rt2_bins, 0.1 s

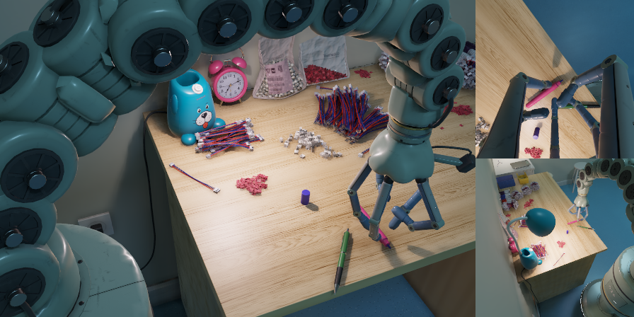R 61 -546 34, 0 0 -100, 5 100 0, 28, tips 0 -20 191, 15 -5 133, 12 16 192, -12 16 192, -15 -5 133. Camera -365 -125 634, 72 -27 -63, -36 -93 0

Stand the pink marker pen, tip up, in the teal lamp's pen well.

0 127 127 126 128 128 126 217 128 128 128 128 128 128 128 128 128 128 128 128 128 128 128
